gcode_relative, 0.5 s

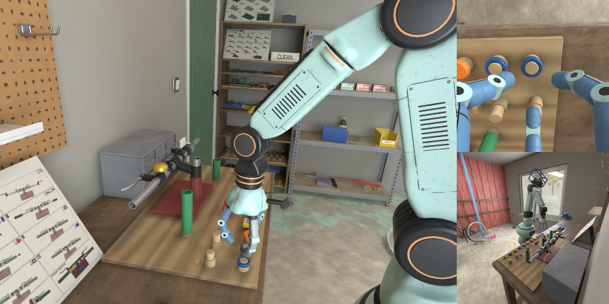R 314 -86 977, 1 0 -100, 50 86 0, 46, tips 0 -31 147, 27 16 147, -26 16 147. Base. Camera 251 502 1410, 18 -93 -34, -98 -20 5

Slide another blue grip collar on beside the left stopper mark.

M100 (base) 0.0 9.4 0.0
